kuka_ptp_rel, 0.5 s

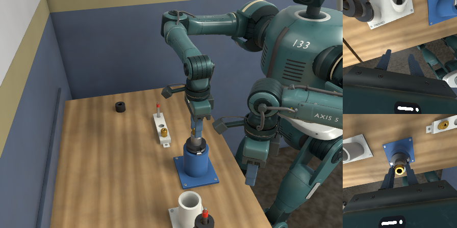R joints 98 12 -93 90 -82 89 -86, 436 17 178, 0 0 -100, -27 -96 0, 31. L joints 113 56 -104 108 104 -92 3, 432 261 222, 0 0 -100, -73 -69 0, 47. Torso joints 394. Base. Camera 815 621 761, -36 -72 -59, -89 46 -3

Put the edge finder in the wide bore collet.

R: PTP_REL {A1 2.43, A2 0.58, A3 2.03, A4 -0.24, A5 2.37, A6 2.65, A7 -0.52}
R: GRIP(37.6)
L: PTP_REL {A1 0.03, A2 0.02, A3 0.00, A4 0.08, A5 0.00, A6 0.00, A7 0.06}
